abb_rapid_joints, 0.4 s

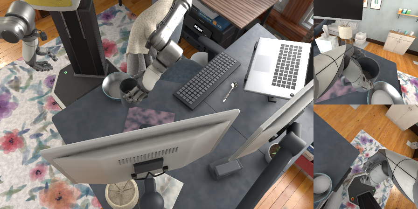R joints 97 31 -77 103 -87 88 -43, 440 86 256, -34 39 -85, 62 -59 -52, 20, tips 16 33 135, 25 69 135, 7 69 135, -12 69 131. L joints -14 76 8 120 107 -42 17, 485 401 170, -5 -68 -73, -99 12 -4, 80, tips 11 -3 134, 25 -98 135, 7 -101 135, -11 -99 131. Torso joints 755. Camera 1067 512 1095, -48 1 -88, -5 100 3
T_ROB_R: MoveAbsJ [96.6,30.5,-77.1,102.9,-86.5,87.6,-43.2], vmax, fine, tool0;
T_ROB_R: g_MoveTo 20.0;
T_ROB_R: Set_thumb [15.6,32.9,134.6];
T_ROB_R: Set_index [25.1,68.9,135.1];
T_ROB_R: Set_middle [6.9,69.4,135.3];
T_ROB_R: Set_ring [-11.5,68.9,131.3];
T_ROB_L: MoveAbsJ [-14.4,76.3,8.1,120.0,107.2,-42.0,16.5], vmax, fine, tool0;
T_ROB_L: g_MoveTo 80.4;
T_ROB_L: Set_thumb [10.8,-2.9,134.1];
T_ROB_L: Set_index [25.3,-98.5,135.5];
T_ROB_L: Set_middle [6.7,-100.7,135.4];
T_ROB_L: Set_ring [-10.9,-98.7,131.0];
Set_torso [754.8];

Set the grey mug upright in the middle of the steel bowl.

T_ROB_R: MoveAbsJ [96.6,30.5,-77.2,102.9,-86.6,87.6,-43.2], vmax, fine, tool0;
T_ROB_R: g_MoveTo 20.6;
T_ROB_R: Set_thumb [15.1,32.8,134.5];
T_ROB_R: Set_middle [6.9,69.2,135.3];
T_ROB_R: Set_ring [-11.5,69.0,131.3];
T_ROB_L: MoveAbsJ [-16.0,75.1,10.2,126.2,114.2,-50.0,6.4], vmax, fine, tool0;
T_ROB_L: g_MoveTo 66.0;
T_ROB_L: Set_thumb [11.8,-46.0,128.2];
T_ROB_L: Set_index [23.7,-75.3,134.6];
T_ROB_L: Set_middle [6.4,-86.3,134.4];
T_ROB_L: Set_ring [-10.7,-91.7,131.5];
